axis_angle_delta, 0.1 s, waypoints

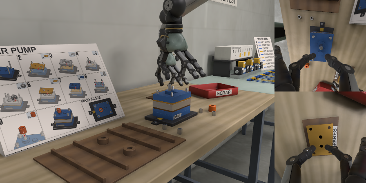R 644 -238 69, 0 1 -100, -100 1 0, 24, tips 0 -22 145, 23 103 129, 0 20 147, -23 102 129. L 444 6 154, -1 0 -100, 100 -1 -1, 24, tips 0 22 145, 23 -102 129, 0 -20 146, -23 -103 129. Base. Camera -32 738 287, 65 -73 -21, -75 -66 -1

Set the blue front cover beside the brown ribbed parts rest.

right position: 0.0 0.1 0.0; rotation: -0.25 -0.04 0.97 0.5; gripper: 2.5; thumb: 0.0 -0.1 0.0; index: 0.0 0.0 0.0; middle: 0.0 0.0 0.0; ring: 0.0 0.0 0.0
left position: 0.1 -0.1 -0.9; rotation: 0.64 -0.76 0.01 0.6; gripper: 2.4; thumb: 0.0 0.0 0.0; index: 0.0 0.0 0.0; middle: 0.0 0.0 0.0; ring: 0.0 0.0 0.0
base: 0.0 0.0 0.0
